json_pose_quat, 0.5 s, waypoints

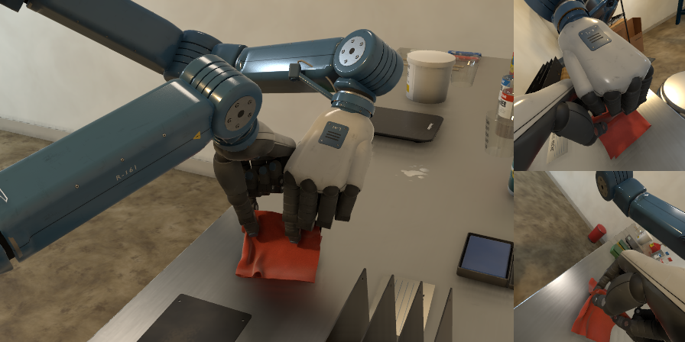R 664 208 52, 13 2 -99, -25 97 -1, 0, tips 18 55 176, 24 76 177, 10 64 88, -14 61 79, -31 59 72. L 741 221 49, -14 -2 -99, -2 100 -1, 0, tips 22 -57 174, 23 -78 176, 10 -64 89, -15 -61 79, -32 -59 72. Camera 1021 -496 530, -40 80 -44, 90 44 -1
{"right": {"position": [0.664, 0.208, 0.052], "rotation": [0.068, -0.125, 0.990, 0.001], "gripper": 0.000, "thumb": [0.018, 0.055, 0.176], "index": [0.024, 0.076, 0.177], "middle": [0.010, 0.064, 0.088], "ring": [-0.014, 0.061, 0.079], "little": [-0.031, 0.059, 0.072]}, "left": {"position": [0.741, 0.221, 0.049], "rotation": [0.071, 0.011, -0.997, 0.007], "gripper": 0.000, "thumb": [0.022, -0.057, 0.174], "index": [0.023, -0.078, 0.176], "middle": [0.010, -0.064, 0.089], "ring": [-0.015, -0.061, 0.079], "little": [-0.032, -0.059, 0.072]}}

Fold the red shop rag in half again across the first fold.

{"right": {"position": [0.662, 0.230, 0.116], "rotation": [0.076, -0.120, 0.988, 0.065], "thumb": [0.023, 0.074, 0.169], "index": [0.026, 0.059, 0.170], "middle": [0.009, 0.064, 0.088], "ring": [-0.015, 0.061, 0.079]}, "left": {"position": [0.738, 0.238, 0.115], "rotation": [0.085, 0.024, -0.995, -0.053], "thumb": [0.026, -0.087, 0.161], "index": [0.029, -0.047, 0.161], "middle": [0.009, -0.064, 0.089], "little": [-0.031, -0.059, 0.072]}}
